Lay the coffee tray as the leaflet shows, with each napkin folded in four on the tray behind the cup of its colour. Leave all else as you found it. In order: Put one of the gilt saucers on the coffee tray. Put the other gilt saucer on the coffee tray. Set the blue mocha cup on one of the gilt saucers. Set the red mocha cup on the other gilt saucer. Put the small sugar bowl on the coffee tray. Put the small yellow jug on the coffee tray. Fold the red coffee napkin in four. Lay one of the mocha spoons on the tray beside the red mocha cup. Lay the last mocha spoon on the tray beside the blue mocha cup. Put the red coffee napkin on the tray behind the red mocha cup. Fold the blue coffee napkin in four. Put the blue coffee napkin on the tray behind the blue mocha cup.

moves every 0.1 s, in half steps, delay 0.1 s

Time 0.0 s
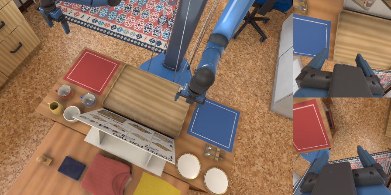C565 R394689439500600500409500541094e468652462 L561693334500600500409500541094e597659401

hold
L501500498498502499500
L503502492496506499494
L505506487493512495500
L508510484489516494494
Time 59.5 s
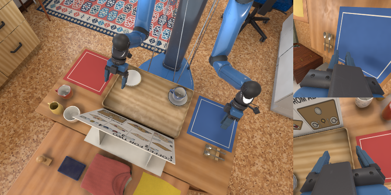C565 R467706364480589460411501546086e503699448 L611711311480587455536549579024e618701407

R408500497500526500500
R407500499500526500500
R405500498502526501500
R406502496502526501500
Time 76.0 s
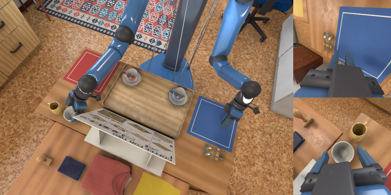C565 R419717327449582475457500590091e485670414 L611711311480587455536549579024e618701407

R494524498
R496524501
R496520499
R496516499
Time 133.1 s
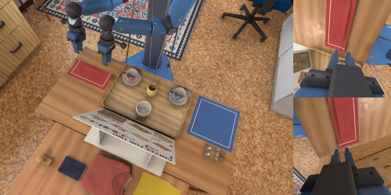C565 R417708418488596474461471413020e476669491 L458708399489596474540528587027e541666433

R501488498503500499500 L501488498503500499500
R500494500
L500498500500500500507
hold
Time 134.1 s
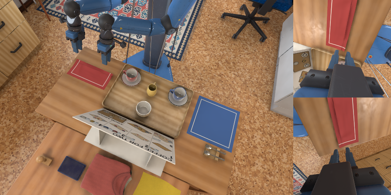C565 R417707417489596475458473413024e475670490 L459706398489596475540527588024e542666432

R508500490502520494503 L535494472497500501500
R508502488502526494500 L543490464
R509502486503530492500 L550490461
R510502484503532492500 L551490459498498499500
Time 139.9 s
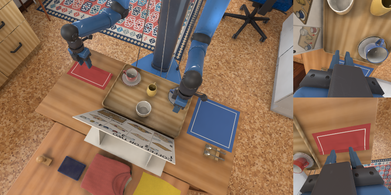C565 R430710396506600498409507540043e477667457 L553705330494599484540517590020e583668412

R471498511 B499516500
R471500511 B499516500
R470500513 B500516500
R470500513 B500516500
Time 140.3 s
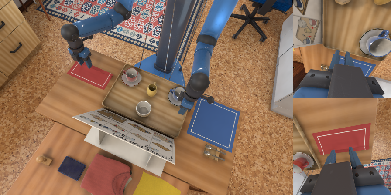C565 R430710396506600498409507540043e481667454 L560705327494599484540517590020e590668409

R468500512 B499517500
R468498512 B499517501
R470498513 B499517501
R470500513 B499517500
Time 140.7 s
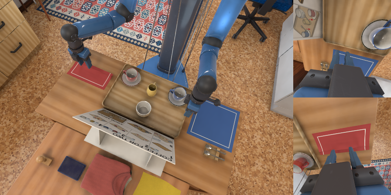C565 R430710396506600498409507540043e485666450 L567705324494599484540517590020e597668406

R468500512 B499517499
R467498514 B500517500
R468500512 B500517500
R468500512 B499517500
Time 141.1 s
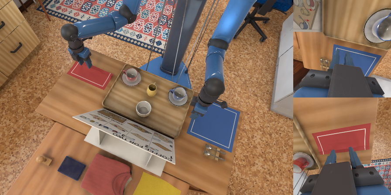C565 R430710396506600498409507540043e488665446 L574705322494599484540517590020e604668403

R468498512 B499517500
R470498513 B499517500
R470500513 B499517500
R470500513 B499516500
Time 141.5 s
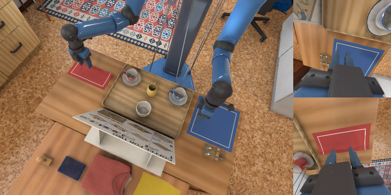C565 R430710396506600498409507540043e491663443 L581705319494599484540517590020e611668401

R471500511 B500516500
R471498511 B500516500
R473498511 B499515500
R473500511 B499515500
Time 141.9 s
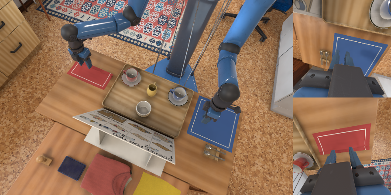C565 R431710396506600498409507540043e494662440 L587705316494599484540517590020e617668398

R473500511 B499515500
R473498510 B499514500
R475500510 B500513501
R475500510 B500513500
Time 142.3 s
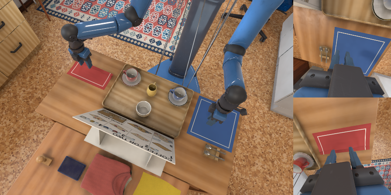C565 R431710395506600498409507540043e495660437 L593705314494599484540517590020e623668396

R478500509 B499513500
R478498509 B499512500
R480498510 B500511500
R480498508 B500511500
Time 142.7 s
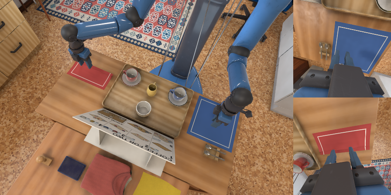C565 R431710396506600498409507540043e497658435 L598705312494599484540517590020e628668394

R480500508 B499511500
R481500506 B499510500
R485500507 B500509500
R485498507 B500508500
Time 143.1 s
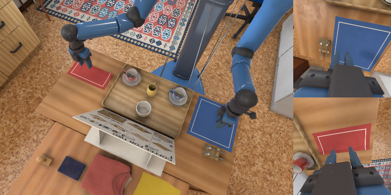C565 R431710395506600498409507540043e498657433 L603705310494599484540517590020e633668392

R485500505 B500507500
R488500504 B500506500
R488500504 B500506500
R490500505 B499506500
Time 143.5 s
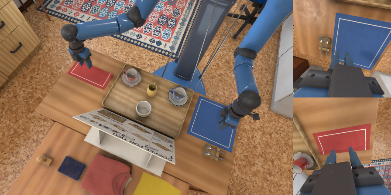C565 R430710395506600498409507540043e499655432 L605705309494599484540517590020e635668391

R492498504 B499505500
R494498504 B500504500
R494500504 B500503500
hold
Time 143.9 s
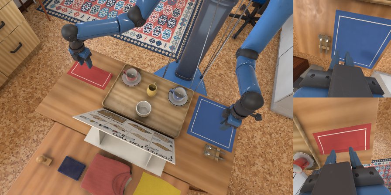C565 R431710396506600498409507540043e499655431 L607705309494599484540517590020e637668390

R496500501 B500501500
hold
hold
L500504489503500499496
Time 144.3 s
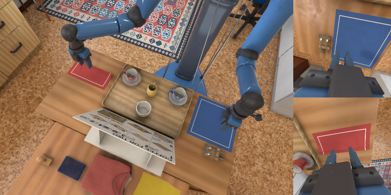C565 R431710396506600498409507540043e499655431 L607705308494599484540517590020e637668390

L495508477
L491512465505500498500
L489516454508500496500
L487520442510500497500
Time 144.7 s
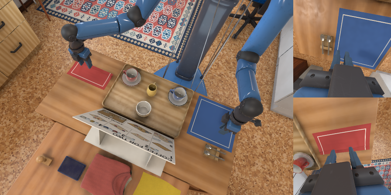C565 R431710396506600498409507540043e499655431 L605708301496599489541512591016e634665382

L485524435510500497500
L484526433510500495500
L484524433510500495500
L486522440508500496500
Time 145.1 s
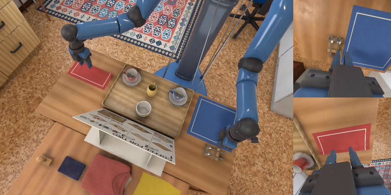C565 R431710395506600498409507540043e499655431 L602713286499600497541503591016e628657364

L488524449505500498500
L493528468503500499500
L494530481
L497524490500500500500
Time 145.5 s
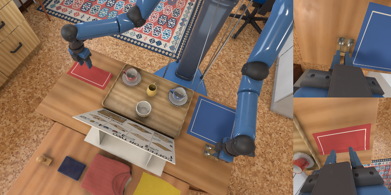C565 R431710395506600498409507540043e499655431 L600720278500600500541499591016e625648353

L498514495
L499508497
hold
hold
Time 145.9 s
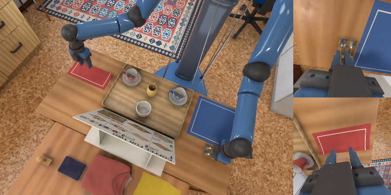C565 R431710395506600498409507540043e499655431 L599722277501600500541499591016e624647351

hold
L500502500
L501506498
L501508498
L500510500
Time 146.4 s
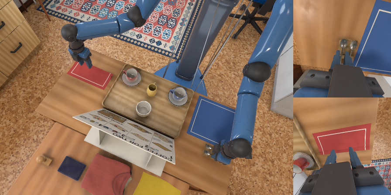C565 R431710396506600498409507540043e499655431 L599723277500600500541499591016e624646351

L500510500
L500510500
L500510500
L500508500
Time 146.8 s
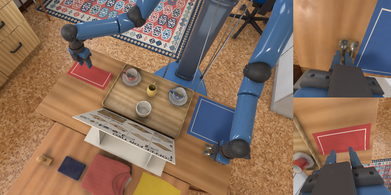C565 R431710396506600498409507540043e499655431 L599726277501600501541499591016e624646350

L500506500
L500506500
L500506500
L500504500
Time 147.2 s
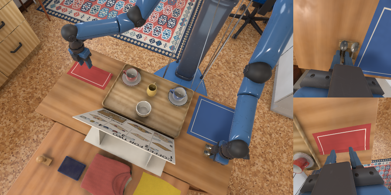C565 R431710396506600498409507540043e499655431 L599727277500600500541499591016e624645349

hold
hold
hold
L502500501500500500492
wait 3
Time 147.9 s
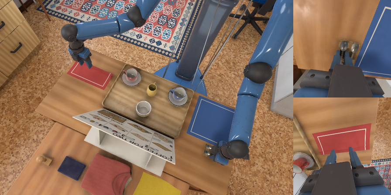C565 R431710396506600498409507540043e499655431 L599728277500600500541499591012e624645349

hold
L499500502
L499500502500500500495
hold
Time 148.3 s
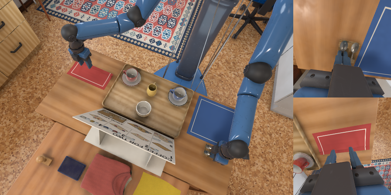C565 R431710396506600498409507540043e499655431 L599728277501600500541499591005e624645349

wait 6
L500496500
L500490500
L502484501
L501480503
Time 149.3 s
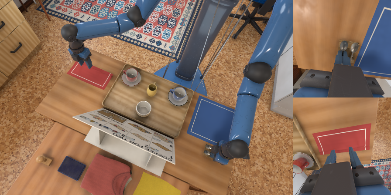C565 R431710395506600498409507540043e499655431 L599726277500600500541499591005e624646350

L501474504
L499472508
L500476511
L500478513
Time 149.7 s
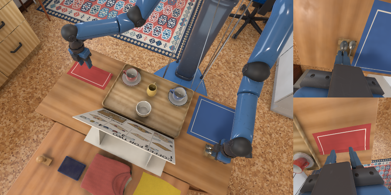C565 R431710396506600498409507540043e499655431 L599721279500600500541500591005e625649353

L499482515
L500484511
L502492507
hold
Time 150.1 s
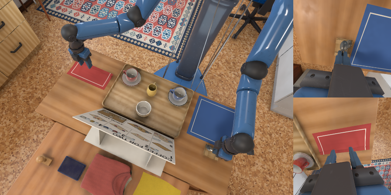C565 R431710396506600498409507540043e499655431 L599717281500600500541500591005e626651356

hold
hold
L492494510500496500500
L481488523500492500500
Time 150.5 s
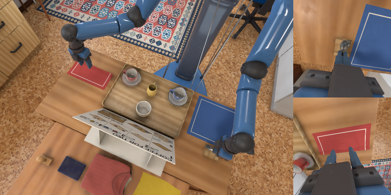C565 R431710395506600498409507540043e499655431 L599717282500600501540499592005e625652357

L473484535498488499500
L467480545500484500500
L458476557500480500500
L451474565500476500500
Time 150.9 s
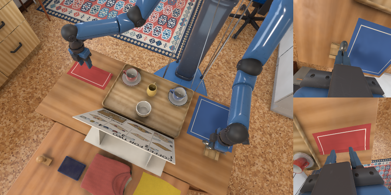C565 R431710396506600498409507540043e499655431 L591712292501600499529500596005e624656365

L448474568502474501500
L447476570502472501500
L445482570502472501500
L444484567502470501500
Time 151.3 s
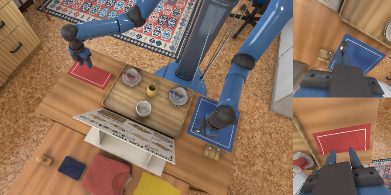C565 R431710396506600498409507540043e499655431 L579707307500600500508500600005e622660374

L445488565502468501500
L445492565500468500500
L443494565500468500500
L444496563502468501500
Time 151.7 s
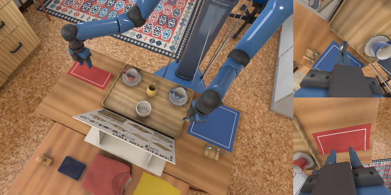C565 R431710395506600498409507540043e499655431 L567705322501600500483500599005e619662381

L444498561502468501500
L442498560500468500500
L442498562500468500500
L444498561502468501500
